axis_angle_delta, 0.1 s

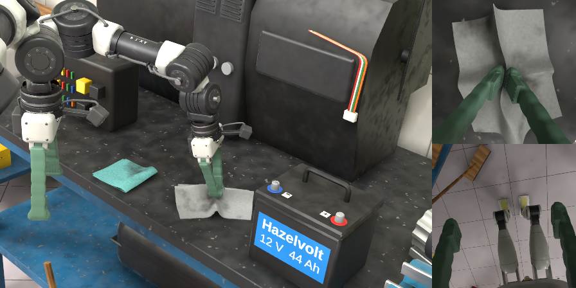R 431 36 1098, 0 0 -100, 0 -100 0, 124. L 773 369 901, 24 -1 -97, -38 -92 -8, 2. Camera 598 -844 1669, 12 88 -46, 99 -8 9

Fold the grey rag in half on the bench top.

right position: 0.0 0.0 0.0
left position: 0.1 0.0 0.8; rotation: 0.19 0.04 -0.98 8.6; gripper: 0.4
